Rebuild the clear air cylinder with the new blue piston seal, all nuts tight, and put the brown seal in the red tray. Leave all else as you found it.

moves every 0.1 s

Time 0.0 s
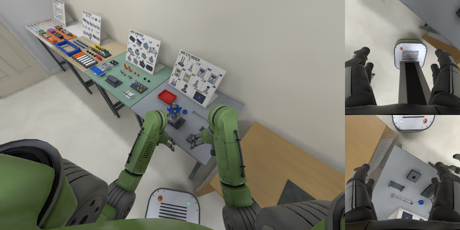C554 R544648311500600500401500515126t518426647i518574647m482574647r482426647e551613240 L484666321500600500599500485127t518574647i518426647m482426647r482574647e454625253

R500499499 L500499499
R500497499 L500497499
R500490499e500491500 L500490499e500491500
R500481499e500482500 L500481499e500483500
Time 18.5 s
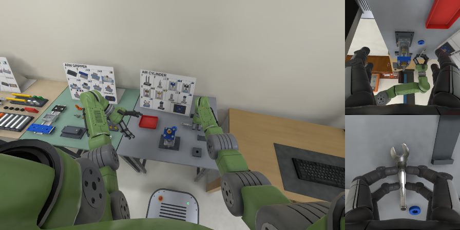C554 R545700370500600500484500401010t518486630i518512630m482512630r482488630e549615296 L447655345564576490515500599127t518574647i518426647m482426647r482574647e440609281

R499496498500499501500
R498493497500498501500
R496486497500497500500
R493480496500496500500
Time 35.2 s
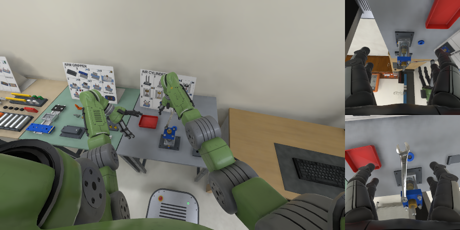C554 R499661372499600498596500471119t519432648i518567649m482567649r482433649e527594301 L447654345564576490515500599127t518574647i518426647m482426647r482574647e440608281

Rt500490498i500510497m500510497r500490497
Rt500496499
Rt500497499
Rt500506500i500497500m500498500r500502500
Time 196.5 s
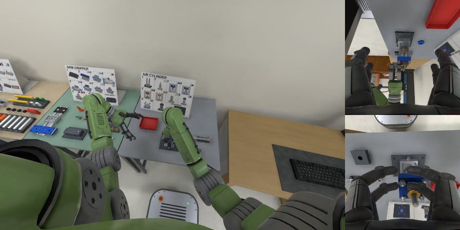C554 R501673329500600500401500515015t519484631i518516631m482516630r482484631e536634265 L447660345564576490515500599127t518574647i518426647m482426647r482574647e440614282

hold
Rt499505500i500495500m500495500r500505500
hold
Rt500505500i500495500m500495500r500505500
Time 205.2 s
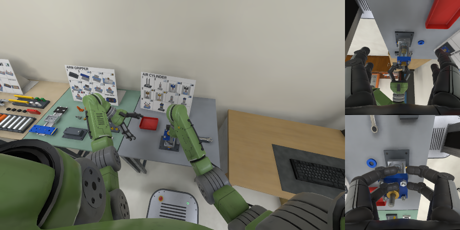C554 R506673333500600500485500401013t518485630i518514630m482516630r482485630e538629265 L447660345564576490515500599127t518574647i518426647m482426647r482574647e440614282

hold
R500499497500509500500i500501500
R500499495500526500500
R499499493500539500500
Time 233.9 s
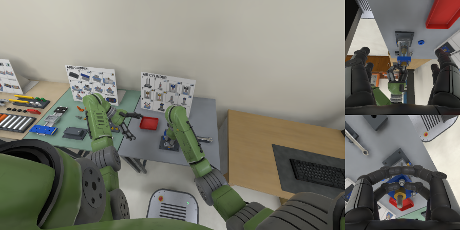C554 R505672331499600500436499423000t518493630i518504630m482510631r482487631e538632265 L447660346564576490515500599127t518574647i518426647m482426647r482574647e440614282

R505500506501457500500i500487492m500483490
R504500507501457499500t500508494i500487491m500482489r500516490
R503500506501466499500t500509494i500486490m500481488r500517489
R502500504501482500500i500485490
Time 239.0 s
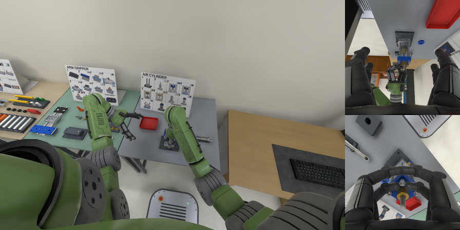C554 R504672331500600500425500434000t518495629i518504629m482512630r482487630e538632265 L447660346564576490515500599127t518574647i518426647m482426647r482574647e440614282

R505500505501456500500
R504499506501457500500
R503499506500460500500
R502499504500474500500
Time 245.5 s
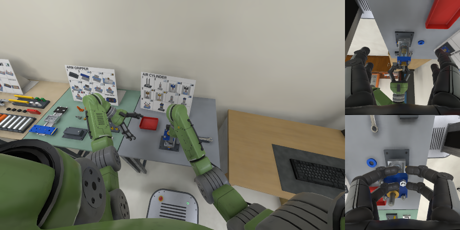C554 R506672333500600500485500401012t518485630i518514631m482515631r482485631e538630266 L447660345564576490515500599127t518574647i518426647m482426647r482574647e440614282

Rt500499500m500501500r500499500
R501499498500503500500
R500499496500517500500m500499500
R499499494500533500500
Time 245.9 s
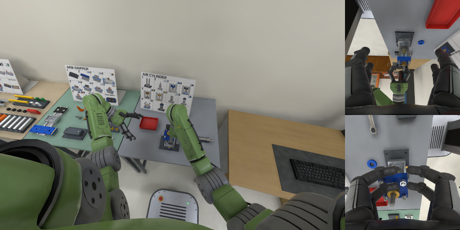C554 R506672333500600500476500403015t518484630i518516631m482516630r482484631e538630266 L447660345564576490515500599127t518574647i518426647m482426647r482574647e440614282

R498500493500542500500
R497500493500544500500
R496500494500544500500
R495499495500544500500
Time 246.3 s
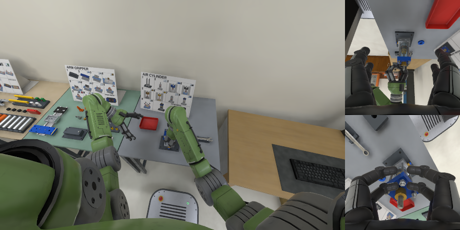C554 R505672331500600500430500429015t518484630i518516631m482516630r482484631e538633264 L447660345564576490515500599127t518574647i518426647m482426647r482574647e440614282

R495499495500544500500
R495500496500543500500
R494500497500543501500
R494499499500541501500
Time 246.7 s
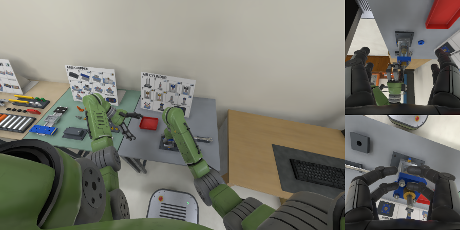C554 R502672329500600500400500491015t518484630i518516631m482516630r482484631e537634265 L447660345564576490515500599127t518574647i518426647m482426647r482574647e440614282

R497499499500527500500
hold
hold
hold
Rt500505500i500495500m500495500r500505500
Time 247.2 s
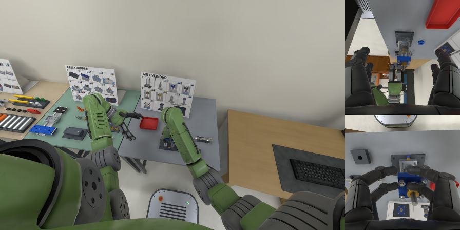C554 R501672329500600500401500515015t518484630i518516631m482516630r482484631e536635265 L447660345564576490515500599127t518574647i518426647m482426647r482574647e440614282

hold
Ri500495500m500495500r500505500
Rt500503500i500495500m500495500r500500499
Rt500503500i500495500m500500499r500500499
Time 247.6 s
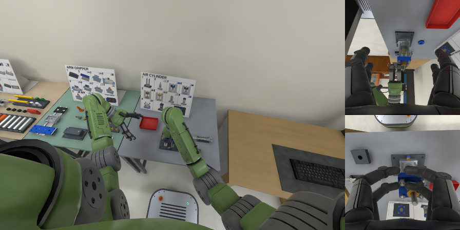C554 R501672330500600500401500515005t518490631i518510631m482512631r482486631e536635265 L447660345564576490515500599127t518574647i518426647m482426647r482574647e440614282

Rt500503500i500495500m500500499
Rt500504500i500495500
Rt500504500
Rt500499500i500499499m500499500
Rt500502498i500494496m500495498r500506498
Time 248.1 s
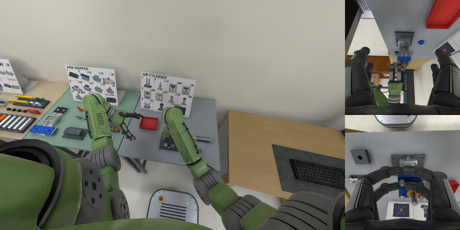C554 R501672330500600500401500515000t518492631i518506631m482512630r482486630e536635265 L447660345564576490515500599127t518574647i518426647m482426647r482574647e440614282

Rt500502497
Rt500504497i500493496m500494497r500507497
Rm500493497
Rt500504498i500493496m500492496r500508496
R502499499500491501500t500505497i500492495m500491495r500509495
R505500499500474501500m500490495r500510495
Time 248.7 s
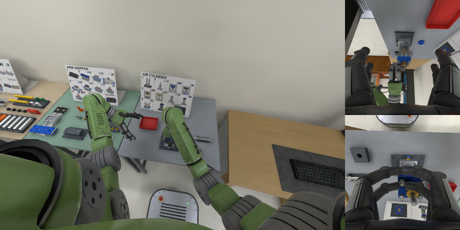C554 R501672329499600500400499506000t518493630i518504630m482512630r482486631e536635265 L447660345564576490515500599127t518574647i518426647m482426647r482574647e440614282

R507500500500461500500i500491494r500511494
R508499501500457499500t500506496i500490494m500489494
R507499502500456500500t500507496i500489493m500488493r500512493
R506500503500456500500m500487493r500513493
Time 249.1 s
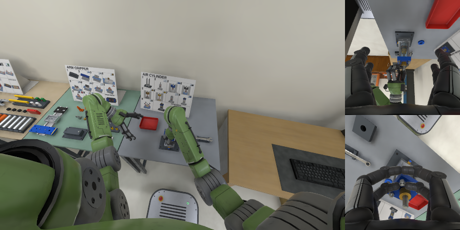C554 R504672330500600500411499454000t518493630i518504630m482512631r482486631e537633265 L447660346564576490515500599127t518574647i518426647m482426647r482574647e440614282

R506500504501456500500t500508495i500488492m500486492r500514492
R506500505501457500500i500487492m500485492
R505499505500457500500t500509494i500486491m500485491r500515491
R504499506500456499500i500486490m500484490r500516491
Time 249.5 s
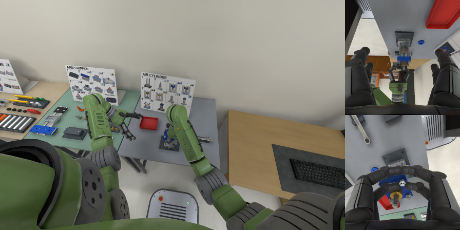C554 R506672332499600499462499407000t518493630i518504630m482512631r482487630e538631265 L447660346564576490515500599127t518574647i518426647m482426647r482574647e440614282

R503499505501465500500i500485489m500483489r500517490
R502499503501482500500t500510493i500484489m500482489
Ri500484488m500481488r500517489e501496499
Rt500511492i500483487m500480487r500518488
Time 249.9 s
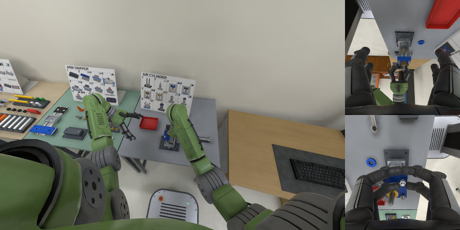C554 R506672333500600500486500401000t518493630i518504630m482513631r482487631e538629266 L447660346564576490515500599127t518574647i518426647m482426647r482574647e440614282

Ri500482487r500519488
Rt500511492i500482487m500479486r500519487
Rt500512492m500478486r500520487
Ri500481486m500477485r500521486
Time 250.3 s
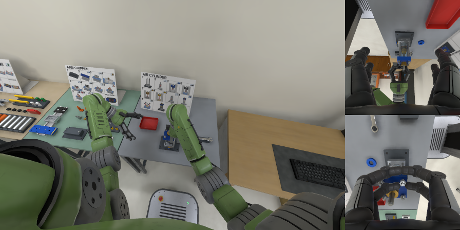C554 R506672333500600500486500401000t518494629i518504630m482513631r482487631e538629266 L447660346564576490515500599127t518574647i518426647m482426647r482574647e440614282

Rt500513491i500480485m500477484r500521485
hold
Rt500508494i500487490m500482488r500516489
Rt500498498i500501497m500493495r500506496
Rt500491501i500511501m500502499r500498500
Ri500512501m500503499r500497500
Ri500509502m500503500r500496501
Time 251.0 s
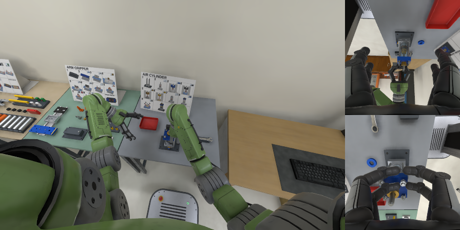C554 R506672334500600500486500401004t518489629i518509629m482514630r482488630e538629266 L447660346564576490515500599127t518574647i518426647m482426647r482574647e440614282

hold
Rr500499500
R500500497500503500500
R500500496500518500500
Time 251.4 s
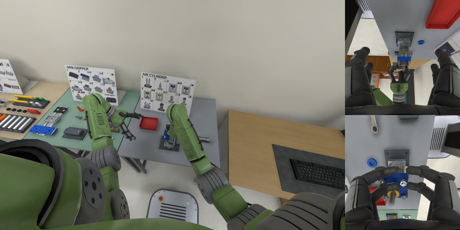C554 R506672333500600500484500401014t518485630i518515630m482516630r482484631e538629265 L447660345564576490515500599127t518574647i518426647m482426647r482574647e440614282

R499499494500534500500
R498499493500542500500
R497500493500544500500
R497499494500544500500
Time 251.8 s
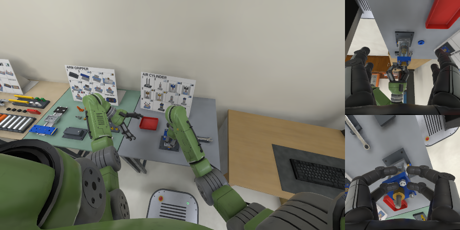C554 R505672331500600500436500424014t518485630i518515630m482516630r482485630e538632264 L447660345564576490515500599127t518574647i518426647m482426647r482574647e440614282

R496499495500544501500
R495499496500543501500
R494500496500543500500
R494499498500544500500
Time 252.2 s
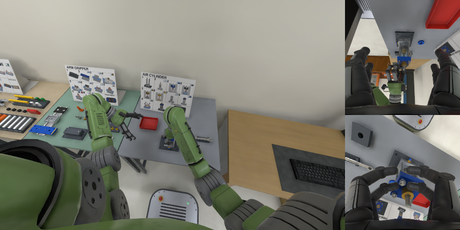C554 R503672330500600500403500476014t518485630i518515630m482516630r482485630e537634264 L447660345564576490515500599127t518574647i518426647m482426647r482574647e440614282

R495499498499541500500
R497499499500526501500
R499500499500510501500
hold
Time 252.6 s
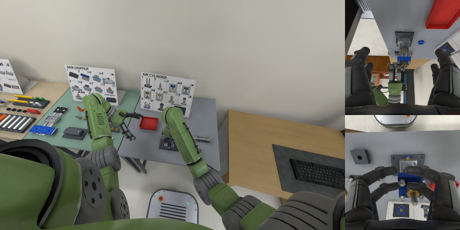C554 R501672330499600500401499515014t518485630i518515630m482516630r482485630e536635265 L447660345564576490515500599127t518574647i518426647m482426647r482574647e440614282

hold
Rt500503500i500498500m500497500r500503500
Rt500505500i500496500m500495500r500505500
R501499499i500495500
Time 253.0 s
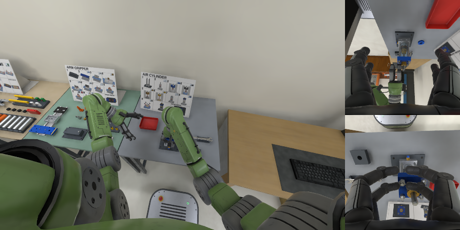C554 R501672330499600500401499515008t518488630i518513630m482513630r482487631e536635265 L447660345564576490515500599127t518574647i518426647m482426647r482574647e440614282

Rt500504500i500495500m500495500r500501500
Rt500503500i500495500m500498500r500500499
Rt500503500i500495500m500500499r500500499
Rt500503500i500495500m500501499
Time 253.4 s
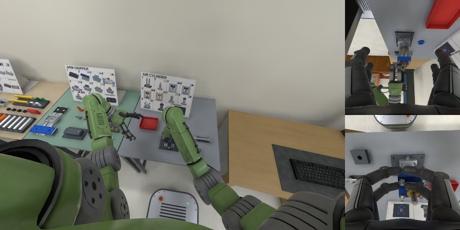C554 R501672330499600500401499515000t518492630i518508630m482511631r482486631e536634265 L447660345564576490515500599127t518574647i518426647m482426647r482574647e440614282

Rt500504500m500501500
Rt500499500i500499500m500499500
Rt500504496i500491494m500491496r500509495
Rt500512491i500481486m500480488r500520488
